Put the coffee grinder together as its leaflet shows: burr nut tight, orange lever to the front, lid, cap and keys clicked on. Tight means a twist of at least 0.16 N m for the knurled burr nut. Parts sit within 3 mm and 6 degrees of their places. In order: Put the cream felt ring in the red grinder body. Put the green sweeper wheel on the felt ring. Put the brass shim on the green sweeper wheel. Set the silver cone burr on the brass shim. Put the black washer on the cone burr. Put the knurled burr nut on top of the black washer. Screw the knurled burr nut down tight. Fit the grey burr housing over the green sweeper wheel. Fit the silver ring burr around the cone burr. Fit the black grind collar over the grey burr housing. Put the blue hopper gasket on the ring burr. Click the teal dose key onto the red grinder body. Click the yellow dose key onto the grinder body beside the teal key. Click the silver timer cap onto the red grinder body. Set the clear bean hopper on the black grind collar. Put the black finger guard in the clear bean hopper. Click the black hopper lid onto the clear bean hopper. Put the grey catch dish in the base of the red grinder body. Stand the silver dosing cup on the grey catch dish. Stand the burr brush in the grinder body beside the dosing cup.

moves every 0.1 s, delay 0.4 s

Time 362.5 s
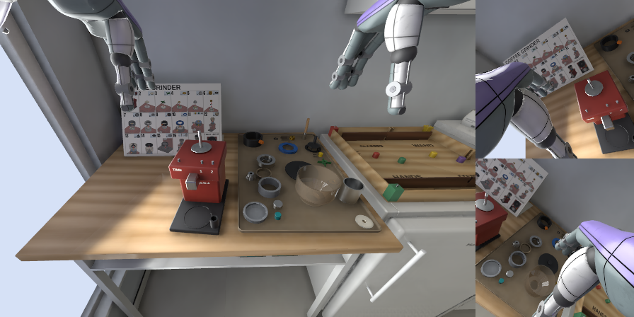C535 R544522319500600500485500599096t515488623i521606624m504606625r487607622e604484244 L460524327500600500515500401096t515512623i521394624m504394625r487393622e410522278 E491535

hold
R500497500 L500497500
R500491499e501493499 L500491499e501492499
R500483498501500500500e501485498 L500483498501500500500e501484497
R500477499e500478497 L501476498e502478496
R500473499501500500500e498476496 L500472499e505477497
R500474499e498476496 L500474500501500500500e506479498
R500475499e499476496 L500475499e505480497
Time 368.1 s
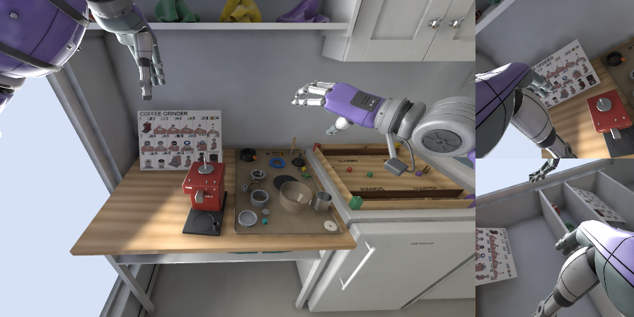C535 R545550357478560577423441524096t515488623i521606624m504606625r487607622e623541258 L456527351500600500515500401096t515512623i521394624m504394625r487393622e417529291 E491535

R490542469480482482500e489507521
R494536469483480483500e489506519
R497528470486480484500e490505517
R499522471488480486500e490503516
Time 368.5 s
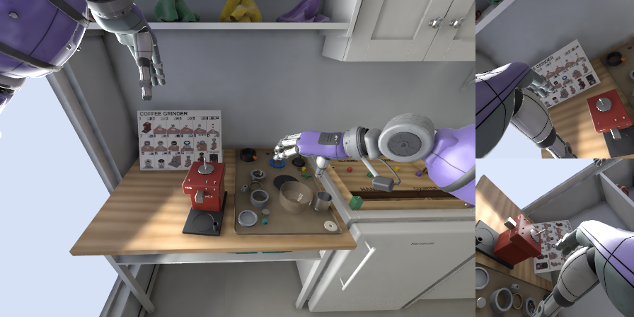C535 R538579347489589544408474529096t515488623i521606624m504606625r487607622e619547267 L456527351500600500515500401096t515512623i521394624m504394625r487393622e417529291 E491535

R501518473488481488500e491503514
R502512477490483490500e491502512
R502509481492485492500e492501511
R503507484493487493500e494501509
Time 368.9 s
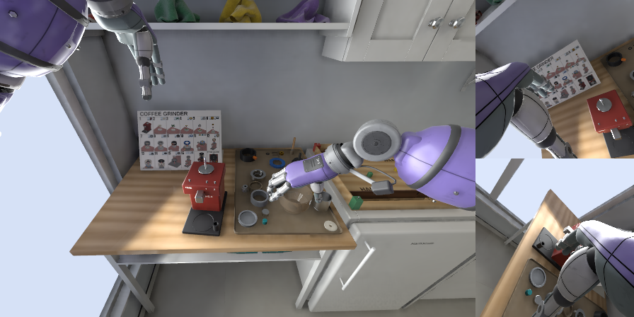C535 R536594333503598521400502504096t515488623i521606624m504606625r487607622e614550275 L456527351500600500515500401096t515512623i521394624m504394625r487393622e417529290 E491535

R503504488494490495500e495501507
R502502491496492497500e496500505
R501501495497496498500
R501501498
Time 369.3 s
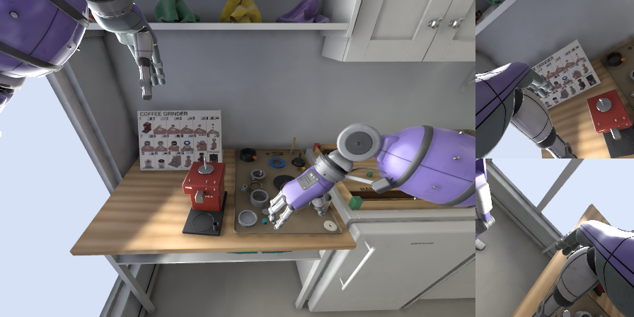C535 R538599322514599509404515476096t515488623i521606624m504606625r487607622e610551281 L456528351500600500515500401096t515512623i521394624m504394625r487393622e417529291 E491535

hold
R500500500500500500500
hold
hold
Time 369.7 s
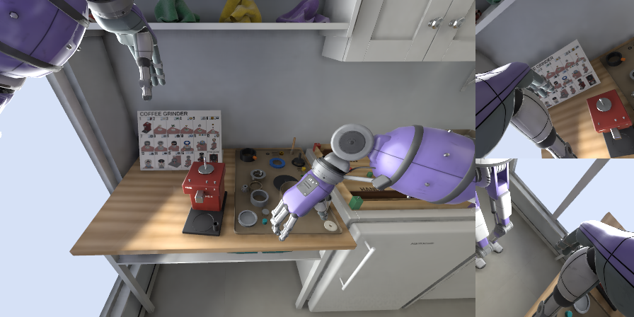C535 R539600319516598505407517468096t515488623i521606624m504606625r487607622e609551282 L456528351500600500515500401096t515512623i521394624m504394625r487393622e417529290 E491535

B505498498
B515494495
B528488491
B540483488
B549479485
B556476483
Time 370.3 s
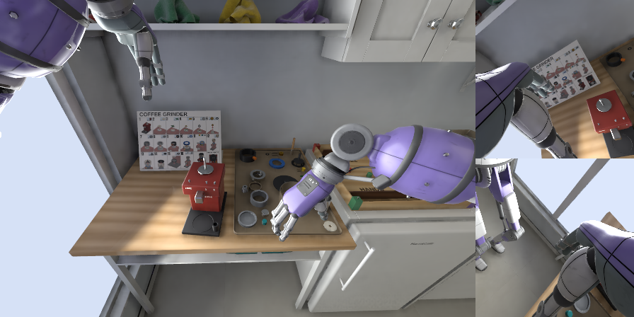C535 R539600320516598506407518468096t515488623i521606624m504606625r487607622e610551284 L456527351500600501515501401096t515512623i521394624m504394625r487393622e417529292 E491535

B558474482
B557474482
B554476482
B547480485
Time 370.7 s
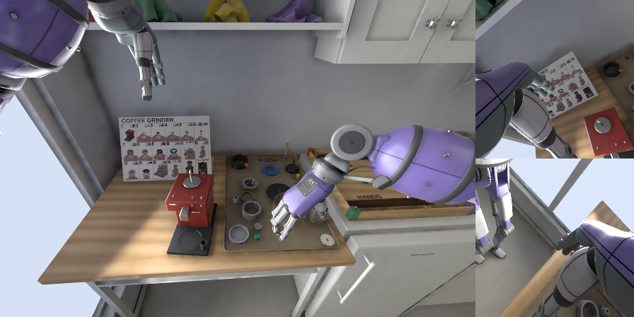C535 R539600320516598506407517468096t515488623i521606624m504606625r487607622e608551280 L456527351500600500515500401096t515512623i521394624m504394625r487393622e416529287 E491535

B540483488
B527489492
B514494495
hold
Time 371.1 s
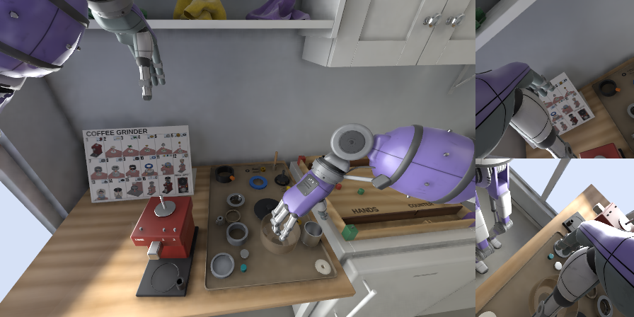C535 R539600319516599505407517468096t515488623i521606624m504606625r487607622e609551282 L456528351500600500515500401096t515512623i521394624m504394625r487393622e416529290 E491535

hold
hold
hold
hold
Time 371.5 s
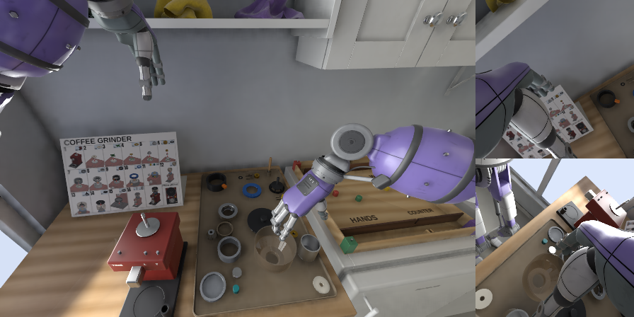C535 R539600319516599505407517468096t515488623i521606624m504606625r487607622e609551281 L456528351500600500515500401096t515512623i521394624m504394625r487393622e416529289 E491535

hold
hold
hold
hold
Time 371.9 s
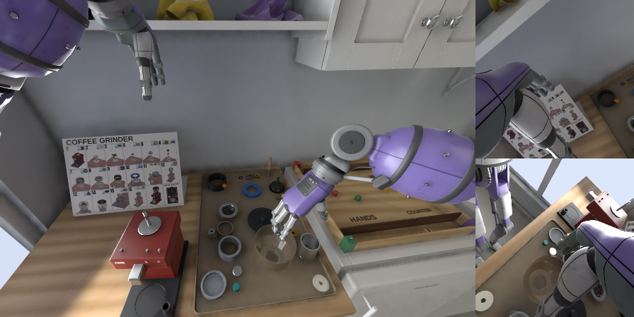C535 R539600319516599505407517468096t515488623i521606624m504606625r487607622e609551282 L456528351500600500515500401096t515512623i521394624m504394625r487393622e417529290 E491535

hold
E505508
E518529
E532554
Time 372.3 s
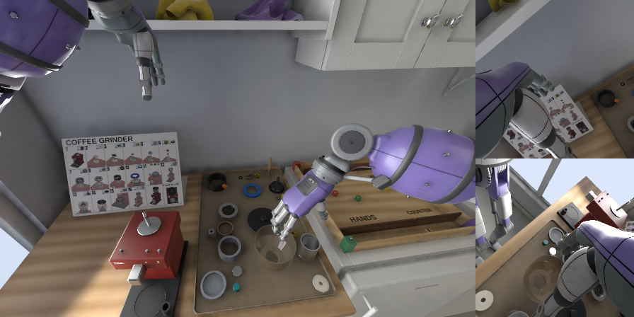C535 R539600320516598506407517468096t515488623i521606624m504606625r487607622e609551282 L456527351500600500515500401096t515512623i521394624m504394625r487393622e417529291 E491535

E539566
E533555
hold
hold
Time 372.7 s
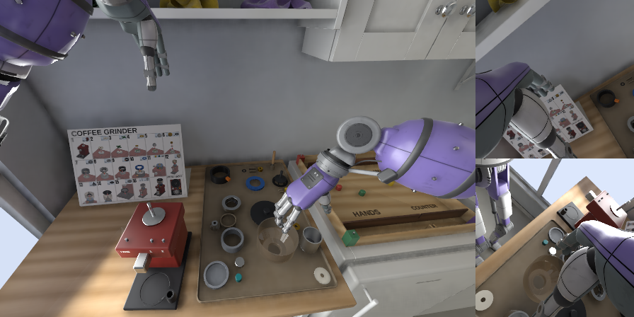C538 R542599318517598505406517472096t515488623i521606624m504606625r487607622e611550278 L461526353500600500511500401096t515512623i521394624m504394625r487393622e419528294 E494538

hold
hold
hold
hold
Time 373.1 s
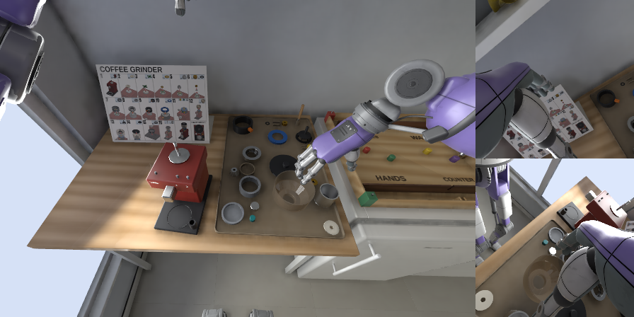C551 R554594314517598503403517485096t515488623i521606624m504606625r487607622e617545265 L478522358500600500498500400096t515512623i521394624m504394625r487393622e428523306 E501551

hold
Rm500498500
Ri498500500m500481499r500489501
Ri496500500m500456486r500458494
Ri495500500m502445462r502437467
Rm502460456r503450448
Ri498500500m502483469r502478456
Rr501498478
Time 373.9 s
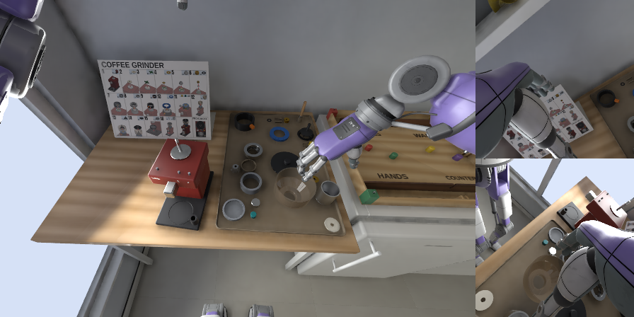C551 R554594314517598503403517485096t515488623i520606624m504593625r487599622e617545265 L478521358500600500498500400096t515512623i521394624m504394625r487393622e429523306 E501551

Rm500499494r500500492
Ri500499500m500500496
R504503498t500506502i500494502m500500497r500500498 L493502497e490499497
R509508495t500511501i500489501 L481505492501500500500e474498490
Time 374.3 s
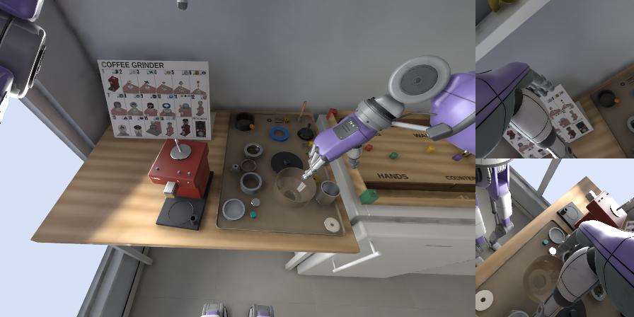C551 R554594314517599503403517485071t515488623i516605624m506544580r490540571e617545265 L478521358500600500498500400096t515512623i521394624m504394625r487393622e429523306 E501551

R516516492t500511501i500486500 L467507487e458497482
R522521491t500510499 L459509483501500500500e449496474
R527527489t500504500 L455513482e447498469
R527527488t500504499 L456513481501500499500e453505468
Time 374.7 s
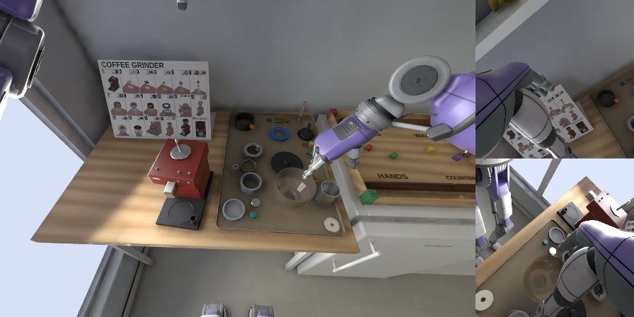C551 R554594313517599503403517485069t515489623i515603624m506544575r490540566e617545264 L477522358500600500498500400096t515512623i521394624m504394625r487393622e427523305 E501551

R527529487t498502499 L454513480e458511467
R527531488500501500500 L452513480501500500500
R526532489t500500499 L452512480
R528533489t501500500 L451513479
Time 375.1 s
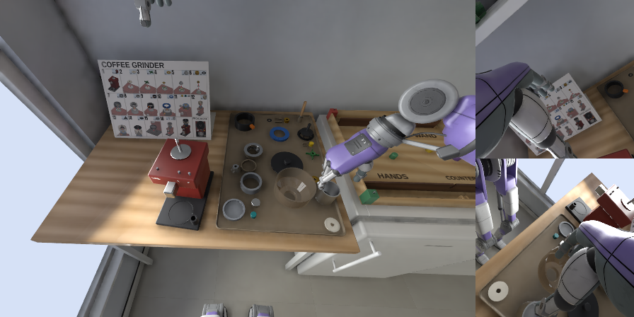C551 R563603310517599503403517485049t515502624i516589625m506543575r490540566e621545257 L461526352500600502498502400096t515512623i521394624m504394625r487393622e408522295 E501551

R523530491 L453512479501500500500
R516529492 L453513480
R508525495 L453513481501500500500
R502519498 L453513481
